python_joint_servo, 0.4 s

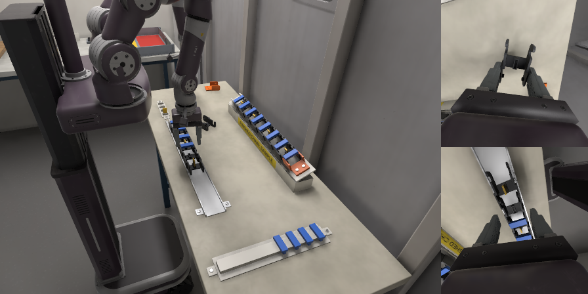R joints -14 30 39 129 -2 -18 -65, 248 -139 85, 0 1 -100, -98 17 0, 64. L joints 26 48 17 103 0 13 -49, 394 356 78, 0 0 -100, 38 92 0, 55. Torso joints 851. Base. Camera 50 -938 658, 30 75 -59, 93 -36 2
right.servo_j([-0.238, 0.522, 0.681, 2.245, -0.029, -0.310, -1.132])
right.gripper.move(0.064)
left.servo_j([0.458, 0.831, 0.293, 1.792, 0.002, 0.219, -0.850])
left.gripper.move(0.055)
torso.move(0.851)
base.move(0.000, 0.000, 0.000)

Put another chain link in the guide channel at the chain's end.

right.servo_j([0.397, 0.489, 0.698, 2.270, -0.011, -0.322, -1.290])
left.servo_j([0.175, 0.705, 0.359, 2.011, 0.068, 0.064, -0.267])
left.gripper.move(0.045)
